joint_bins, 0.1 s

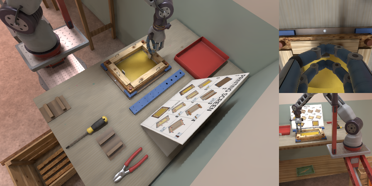R joints -49 39 92 0 49 49, 694 462 903, 0 1 -100, 100 0 0, 0, tips 18 -3 145, 18 6 145, -18 4 146, -18 -5 146. Torso joints 380. Base. Camera 1036 -15 1505, -27 35 -90, 65 75 10

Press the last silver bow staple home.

128 128 129 128 127 128 0 128 128 128 128 128 128 128 128 128 128 128 128 128 128 128 128
